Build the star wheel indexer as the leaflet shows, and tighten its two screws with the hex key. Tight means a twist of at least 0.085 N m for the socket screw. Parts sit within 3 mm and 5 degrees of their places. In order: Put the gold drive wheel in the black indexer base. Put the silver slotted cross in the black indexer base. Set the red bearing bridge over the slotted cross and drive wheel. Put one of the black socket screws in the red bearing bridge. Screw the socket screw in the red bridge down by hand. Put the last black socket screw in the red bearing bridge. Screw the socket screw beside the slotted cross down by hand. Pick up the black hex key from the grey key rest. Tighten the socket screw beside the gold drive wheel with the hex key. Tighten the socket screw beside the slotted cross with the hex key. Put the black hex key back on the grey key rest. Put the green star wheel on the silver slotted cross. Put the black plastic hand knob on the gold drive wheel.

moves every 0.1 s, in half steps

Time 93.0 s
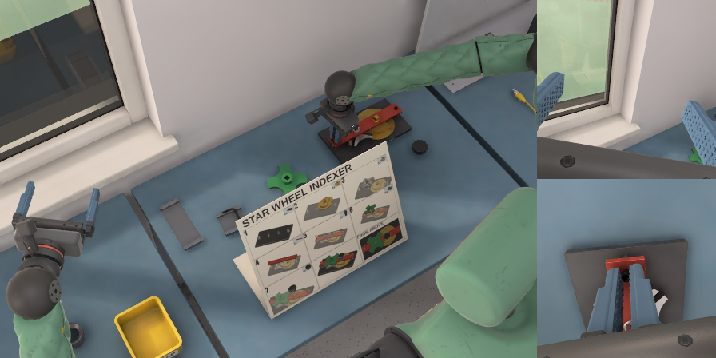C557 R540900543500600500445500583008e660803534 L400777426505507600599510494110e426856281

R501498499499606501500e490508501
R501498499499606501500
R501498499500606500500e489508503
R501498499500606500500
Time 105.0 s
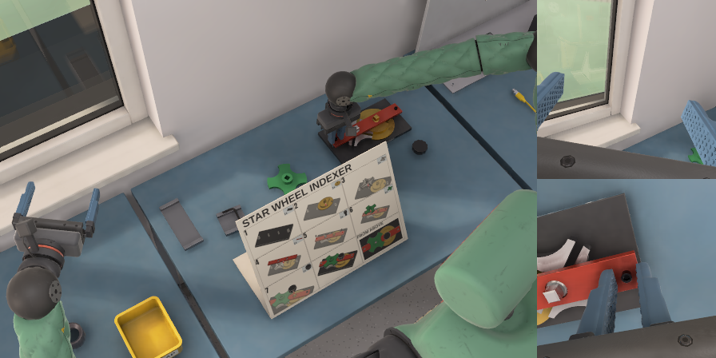C557 R540900543499600500414499449020e659802534 L400777426505507600599510494110e425857281

R504498499501392499500e486502503
R504498499500396500500
R501498499500434500500
hold
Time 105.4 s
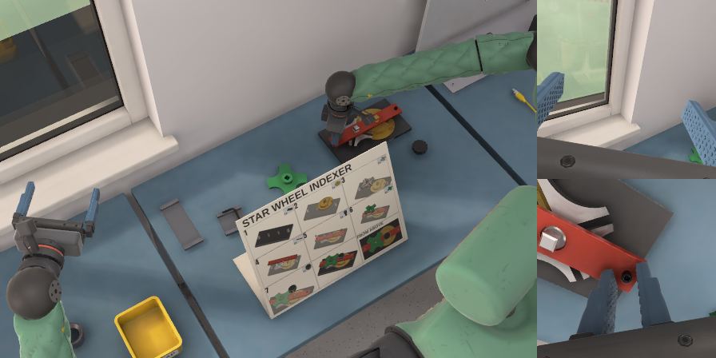C557 R540900543500600500472500404020e659802534 L400777426505507600599510494110e427856281

R500496500501496501500
R503496500501500501480
hold
hold
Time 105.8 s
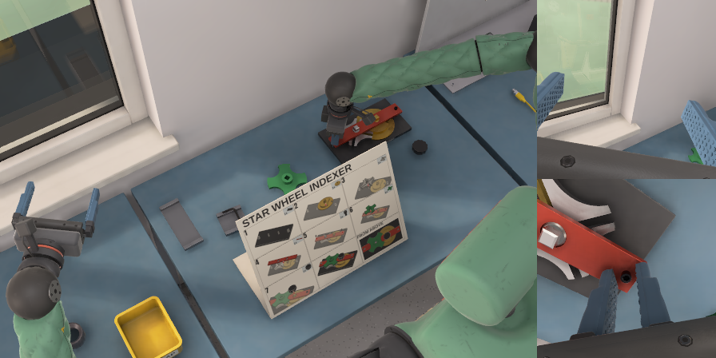C557 R540900543499600501477501403010e660802534 L399777426505507600599510494110e426856281

hold
hold
hold
R503496500499546501500
R503496500499592501500
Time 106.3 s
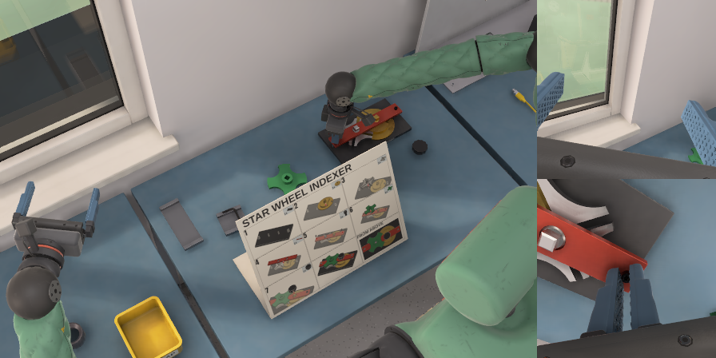C557 R540900543499600500463500407008e660802534 L399777426505507600599510494110e426856281

R503496500500608500500e489508503
R503496500499612501500
R501496499499610501500e486506503
R503496500499610501500
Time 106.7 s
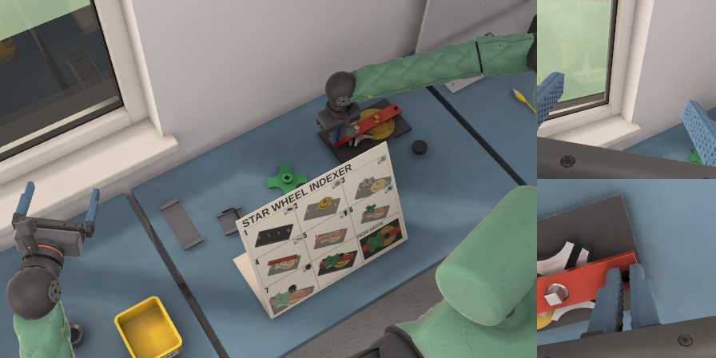C557 R540900543499600500408500462008e660803534 L400777426505507600599510494110e427856281

R503498500500612500500e486504503
R503498500500610500500
R503498500499612501500
R503496500499612501500e490510501
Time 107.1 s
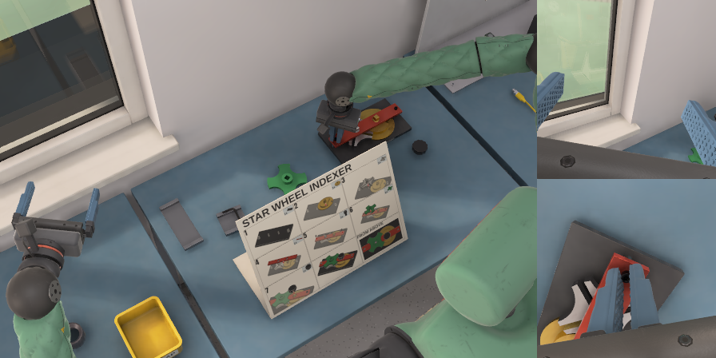C557 R540900543500600500410500543008e660804534 L399777426505507600599510494110e426856281

R504496499500612500500
R503498500500608500500
R503498500500610500500e490508501
R504498499500612500500
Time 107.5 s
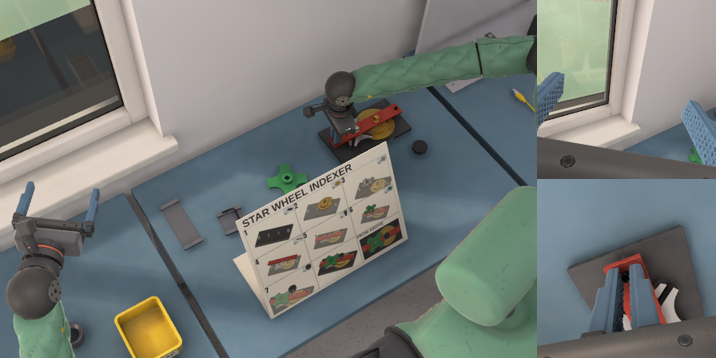C557 R540900543500600500470500595008e660805534 L400777426505507600599510494110e426856281

R504498499500612500500e490506501
R504496499500608500500
R504496499500608500500
R504496499499612501500e490506501
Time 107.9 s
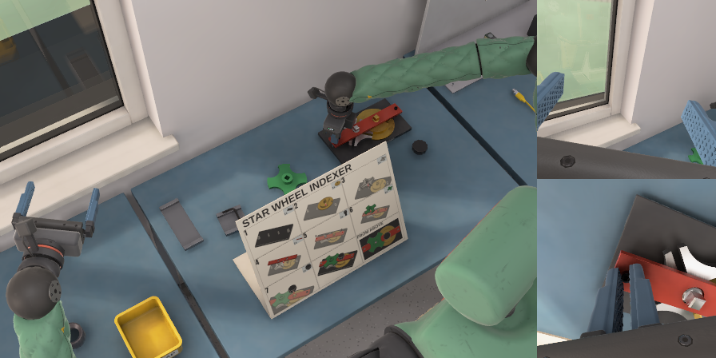C557 R540900543500600500550500586008e661806533 L399777426505507600599510494110e426856281

R504498499499612501500
R504498499500612500500
R504496499500610500500
R504496499500610500500e487510501
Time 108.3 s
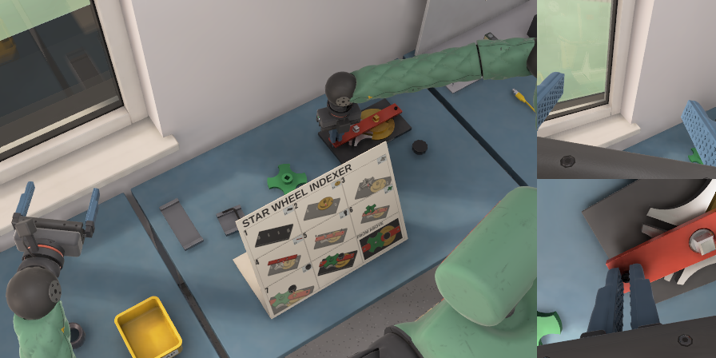C557 R540900543499600501595501531008e661807533 L399777426505507600599510494110e426856281

R504496499499612501500
R504498499499610501500e490506501
R504498499499610501500
R504498499497610500500
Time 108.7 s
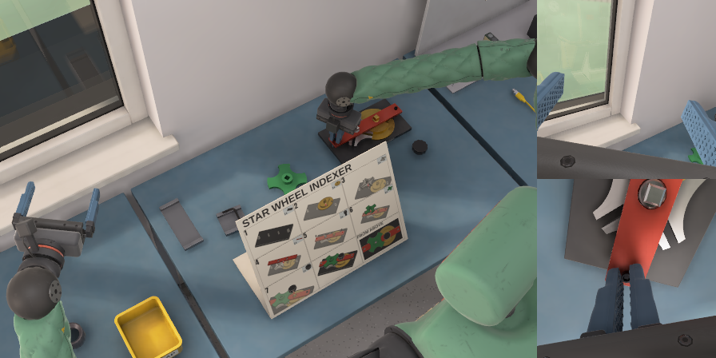C557 R540901543499600501582501442008e662808533 L400777426505507600599510494110e426856281

R503496500497610500500e487510501
R503496500500602500512
R503496500500564500500
hold
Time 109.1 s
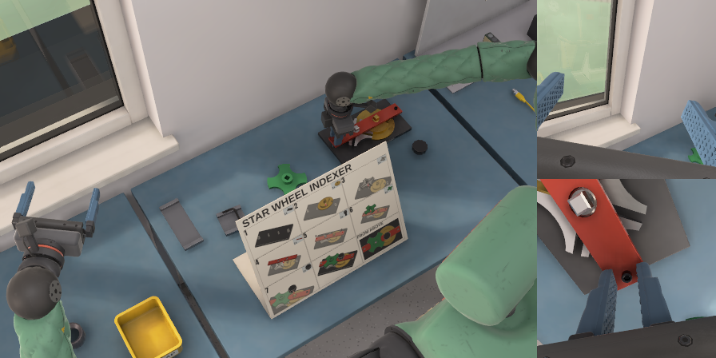C557 R540900543499600501526501403020e662809533 L400777426505507600599510494110e427856281

hold
R503498497500500500500
hold
hold
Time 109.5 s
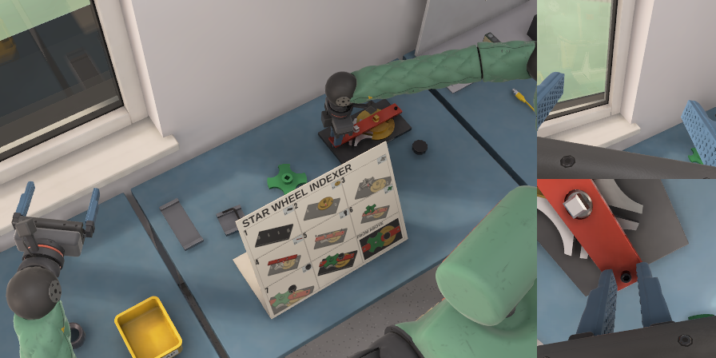C557 R540900543499600500525500403020e662809533 L399777426505507600599510494110e427856281

R503498500
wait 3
R501498499500454500500e483498503
R501498499500408500500
R503496500500392500500
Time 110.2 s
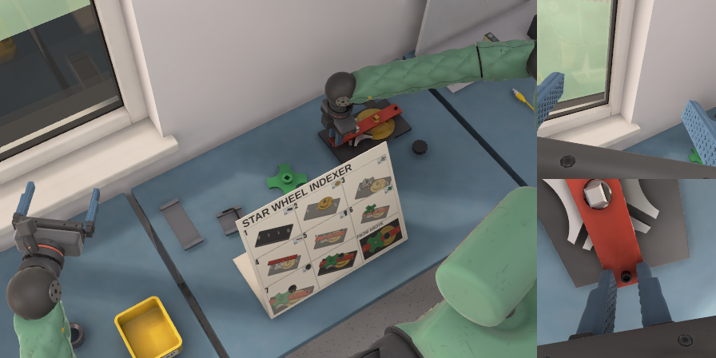C557 R540901543500600500555500417020e661809533 L399777426505507600599510494110e426856281

R503496500501390501500e490496501
R503498500503390500500
R503496500501390499500
R503498497500388500500e487502501
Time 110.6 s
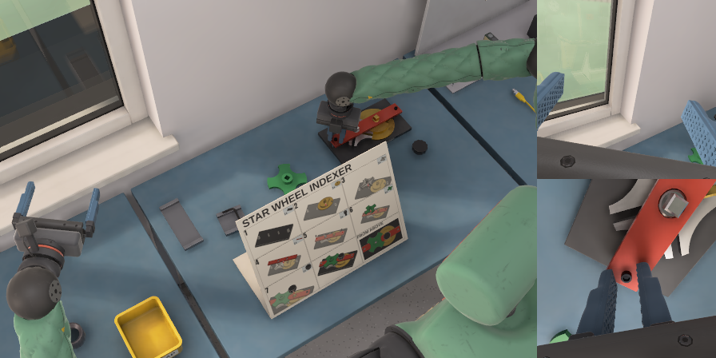C557 R540900543500600500599500484020e661807533 L400777426505507600599510494110e427856281

R501498499500388500500
R503498500503390500500e483496503
R503498500501392501500
R503494500500390500500
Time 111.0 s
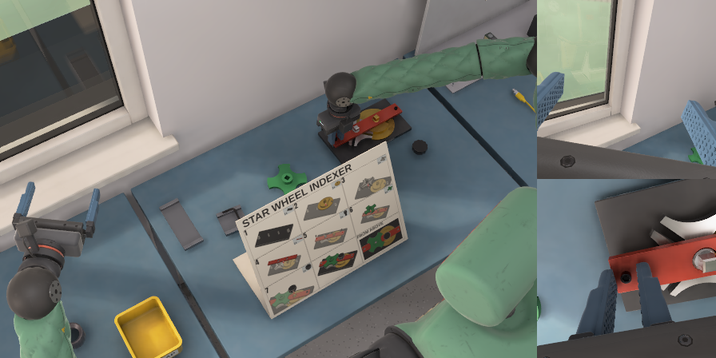C557 R540901543499600501585500553020e661806533 L400777426505507600599510494110e426857281

R504496499501388499500e483494503
R503500497500390500500
R501498499500388500500
R503496500500390500500e487502501
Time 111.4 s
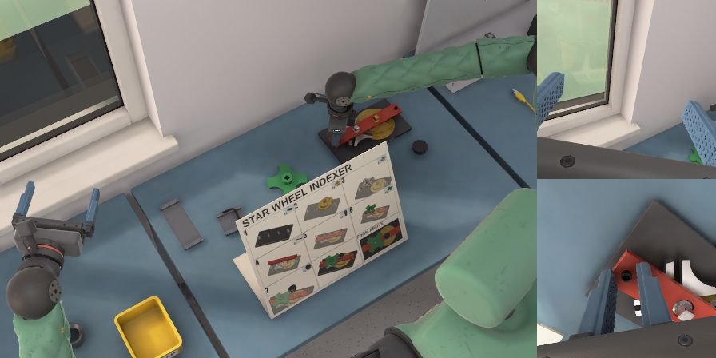C557 R540901543499600500507500600020e661805534 L399777426505507600599510494110e426856281

R503496500500390500500
R503496500501388501500
R503502497503390500500e486500503
R501498499501390499500
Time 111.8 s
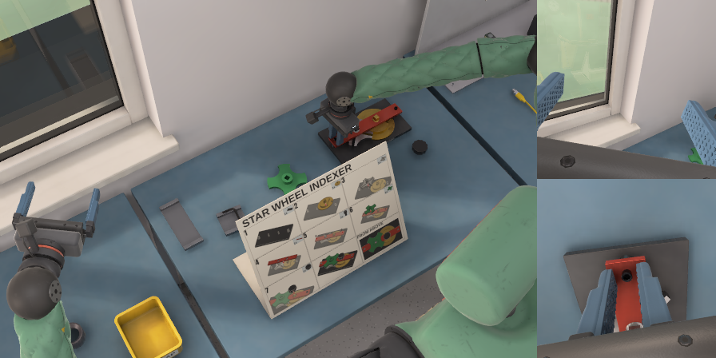C557 R540901543499600500439499579020e660804534 L400777426505507600599510494110e426856281

R500494500500390500500
R503496500500390500500e487500501
R504500499500390500500
R504498499501390499500
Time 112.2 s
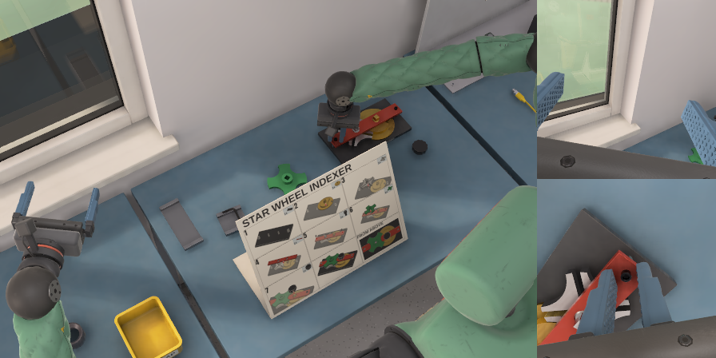C557 R540900543499600500400499499020e660803534 L399777426505507600599510494110e427856281

R504500499501388499500e486502503
R501496499500388500500
R501496499500392500500e486500503
R503498500500388500500
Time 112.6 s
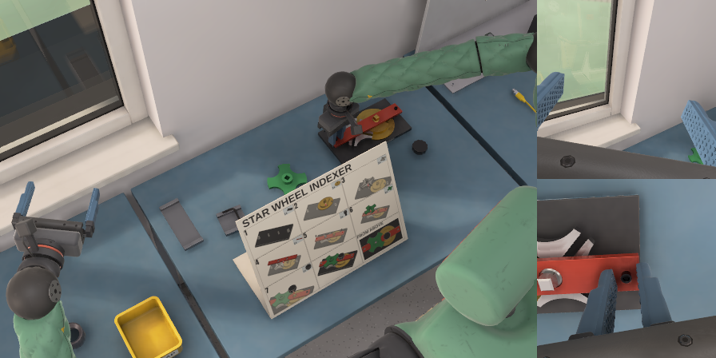C557 R540901543499600500433500426020e660803534 L399777426505507600599510494110e427856281

R503498500501396499500
R503498500500436500500
R503496500501478501500
hold
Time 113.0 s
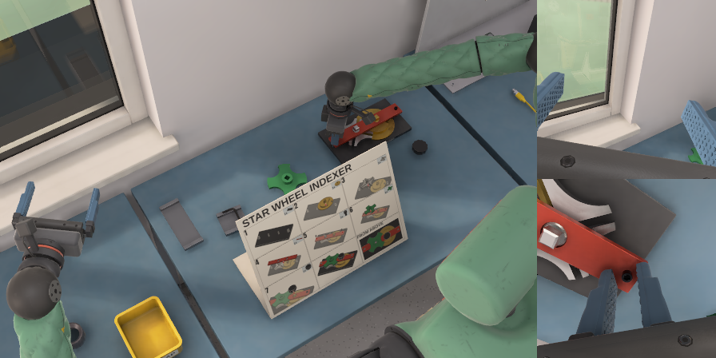C557 R540900543499600500477500403020e660803534 L399777426505507600599510494110e427856281

R503498497500500500480
Re483498503
hold
hold
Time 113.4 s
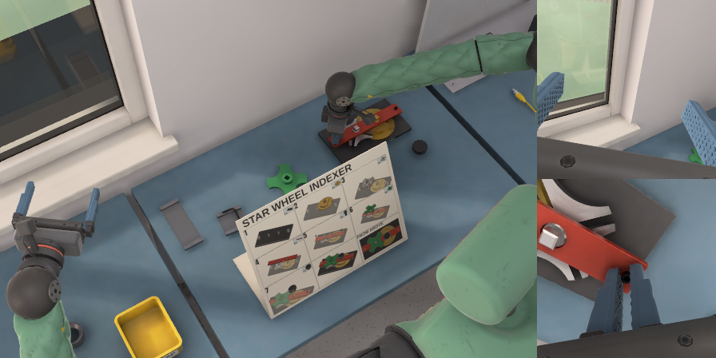C557 R540901543499600500477500403009e659802534 L399777426505507600599510494110e427856281

hold
hold
R503496500500546500500
R503496500500592500500
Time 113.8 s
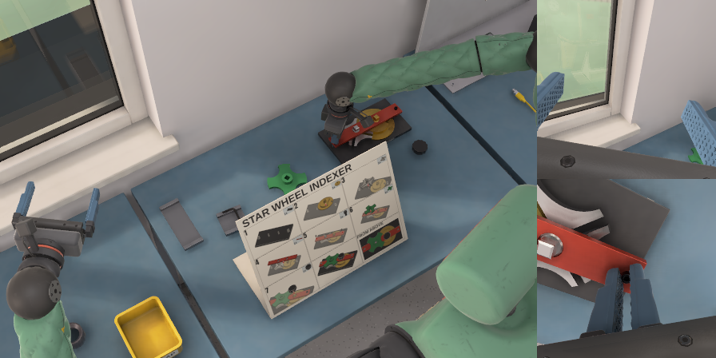C557 R540901543500600500455500411009e659802534 L399777426505507600599510494110e427856281

R503496500499610501500e489508503
R503496500499610501500
R503496500500608500500
R503496500500608500500e489506503
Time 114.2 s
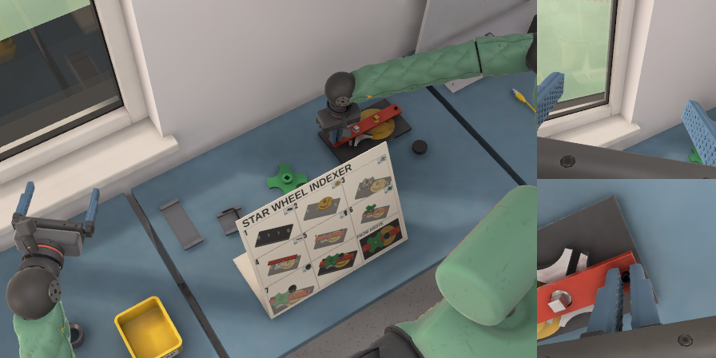C557 R540901543500600500404500472009e660803534 L399777426505507600599510494110e427856281

R503496500501612501500
R503496500501612501500
R503496500499610501500e490510501
R503496500499612501500
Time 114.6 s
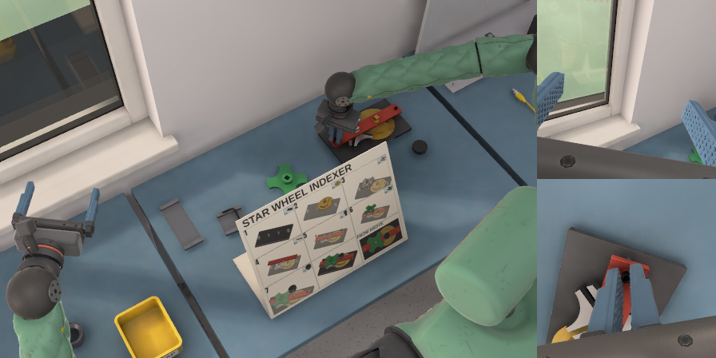C557 R540901543500600500410500543009e660804534 L399777426505507600599510494110e426856281

R503496500500610500500e490504501
R503496500500608500500
R503496500500612500500
R503496500500610500500e490508501
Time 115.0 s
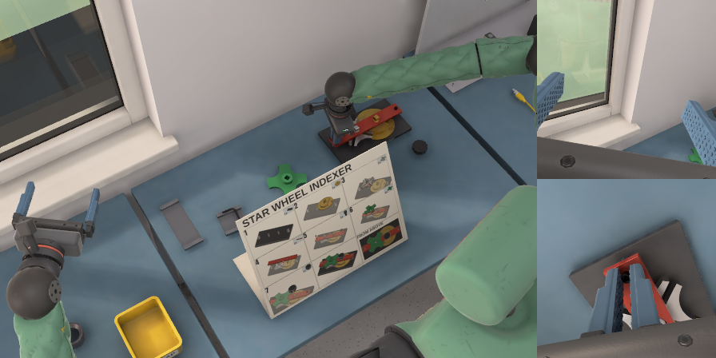C557 R540901543500600500481500598009e660805534 L400777426505507600599510494110e427856281

R504496499500612500500
R504496499500610500500e490506501
R504496499500612500500
R504496499499610501500e490506501
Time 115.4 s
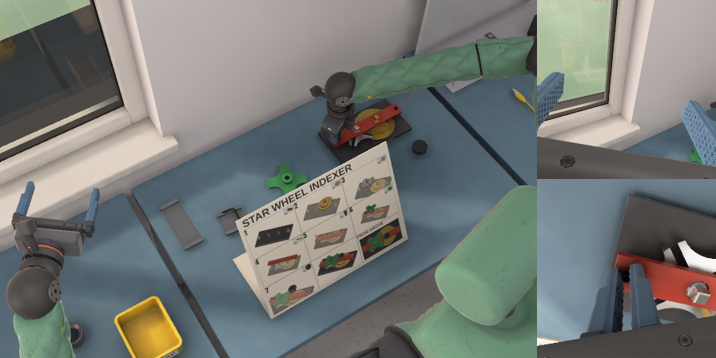C557 R540901543500600500560500580009e661806533 L399777426505507600599510494110e426856281

R504496499499610501500
R504496499500610500500
R504496499500610500500e487510501
R504496499499612501500
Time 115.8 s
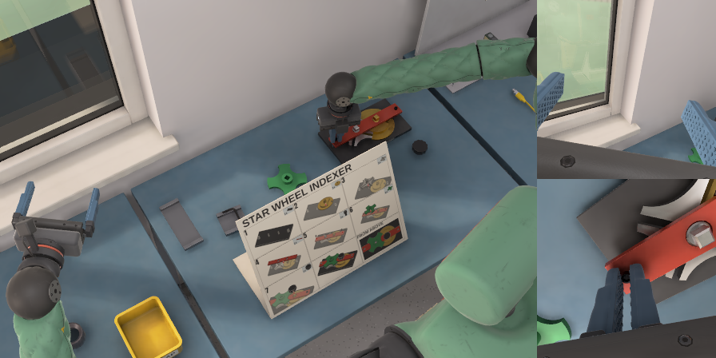C557 R540901543499600501599501511009e661807533 L399777426505507600599510494110e426856281

R504496499499610501500e487510501
R504496499497610500500
R503496497497612500500e490508501
R501496499500612500500
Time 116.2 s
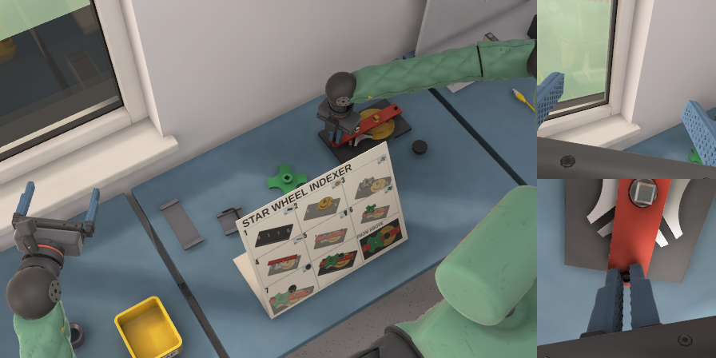C557 R540901543499600500575501434009e662808533 L400777426505507600599510494110e426856281

R501496499500612500500
R503496500499604501511e487510501
R503496500499566501500
hold
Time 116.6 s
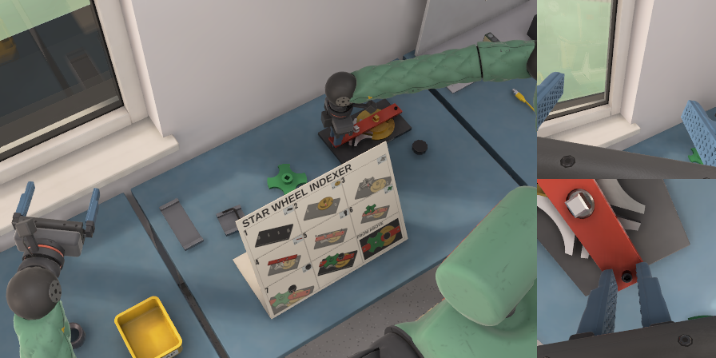C557 R540901543499600500526501403020e662809533 L400777426505507600599510494110e426856281

hold
R504500499500500500500
hold
R501498499
R501496499
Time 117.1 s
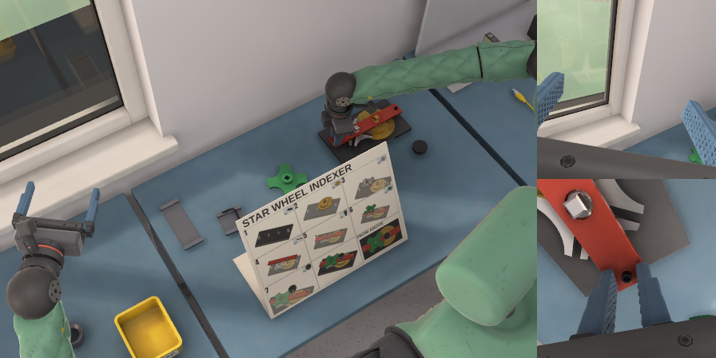C557 R540901543500600500525500403020e662809533 L400777426505507600599510494110e426856281

hold
L504498501
L503508523493500499500
L501518547486500494500
L503528565480498494500
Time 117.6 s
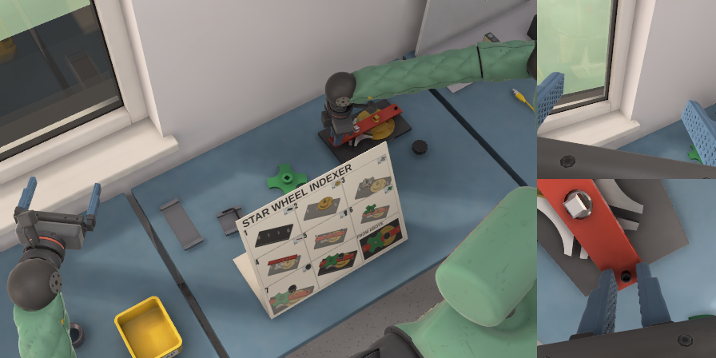C557 R540901543500600500525501403020e662809533 L399779431506512599599508493110e424850281

L505534574477498494500
L510534564480498494500
L510528547484498496500e476420510
L508526534487498496500e480470531
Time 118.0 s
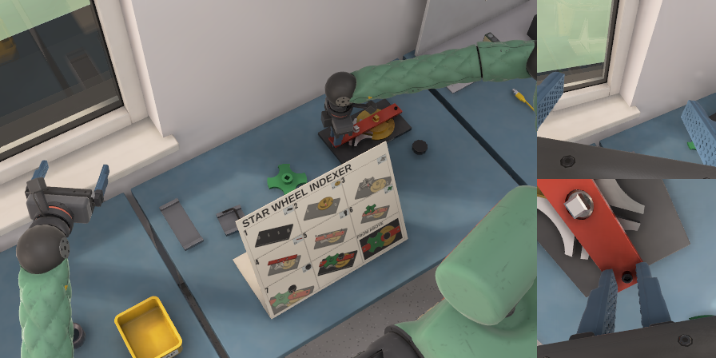C557 R540901543500600500525500403020e662809533 L400787445505526597600503494110e418828280

L510522533487498496500e480512554
L511522534487498496460e481546569
L520532548484498496460e480570599
L529550564477496494460e478568614
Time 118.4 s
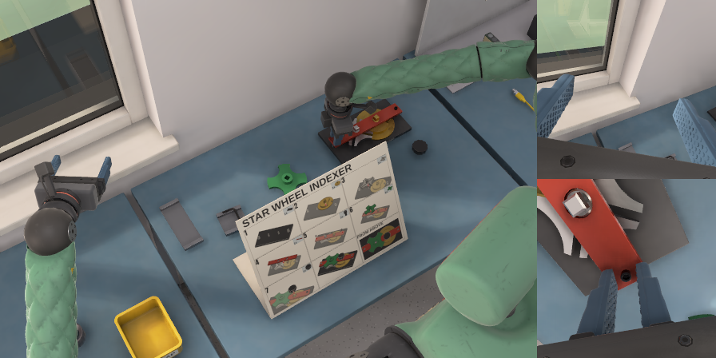C557 R540901543500600500525501403020e661809533 L402793454505535593600499495082e414833292

L541560572473496493460
L548564568472494491466
L555570561470494493500
L559572554470494493500
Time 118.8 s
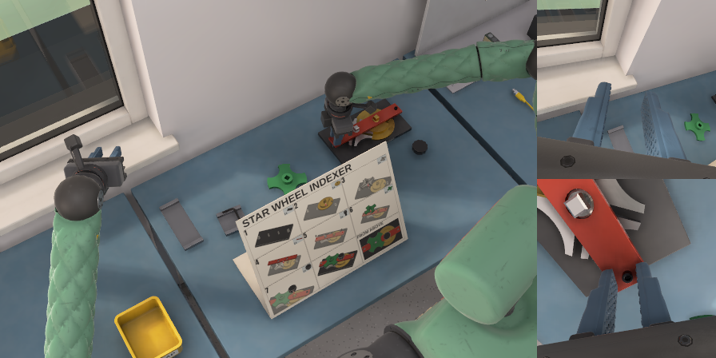C557 R540901543500600500525500403020e662809533 L411808469505554584600492500030e410840312

L563576547470494493500
L569580541470492493500
L571580534469492494500
L572578527469492494500
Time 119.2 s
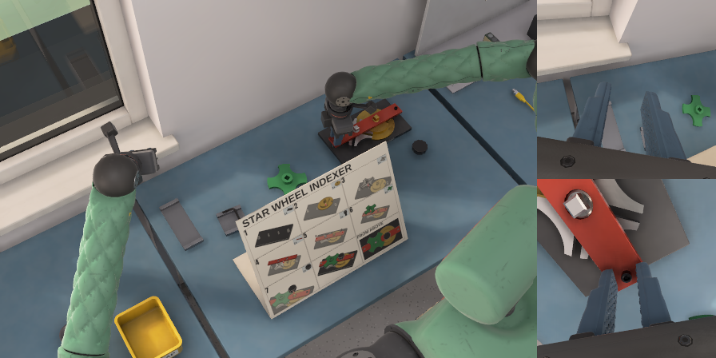C557 R540901543500600500525500403020e662809533 L424826479504571571599487507030e410845329

L576582523469492494500
L575580519472490494500
L575584513470490496500
L571582509472490497500
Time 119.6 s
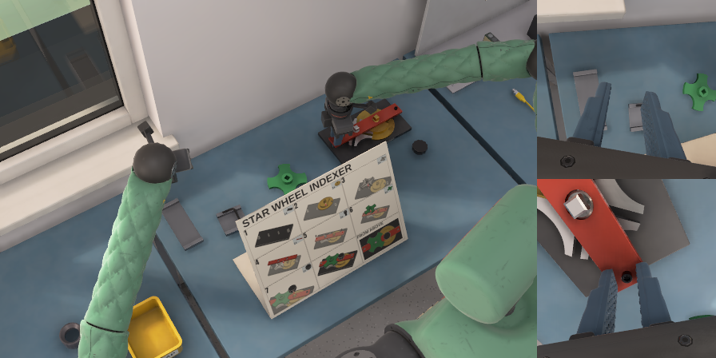C557 R540901543500600500525500403020e662809533 L440844483503584554597486517030e412851342

L572584507472490497500
L571584506470490496500
L568586503470490496500
L565590503470490498500
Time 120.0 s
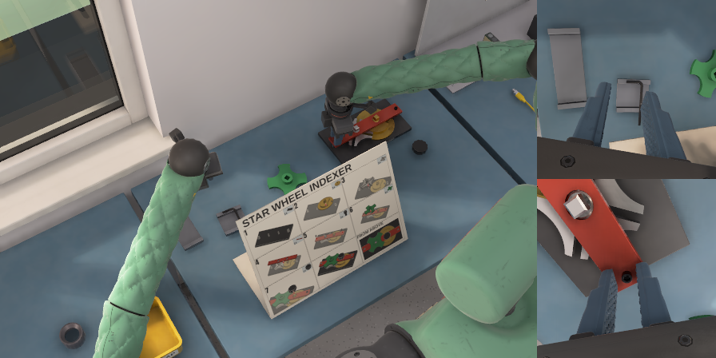C557 R540901543500600500525500403020e662809533 L455863485502594534595488528030e416857355

L559592503472490500500
L557594503472490500500
L549594502472490500500
L542590503472490500500e525518554
